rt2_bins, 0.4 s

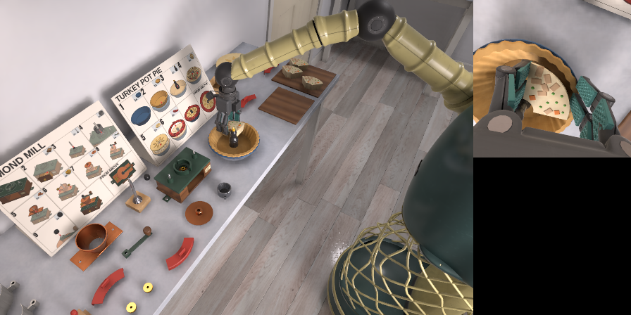R 879 121 925, 0 0 -100, 1 -100 0, 71. Base. Camera 314 902 1822, 37 -55 -75, -83 -56 0

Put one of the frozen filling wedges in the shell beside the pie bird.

0 128 129 128 128 128 128 59 128 128 128
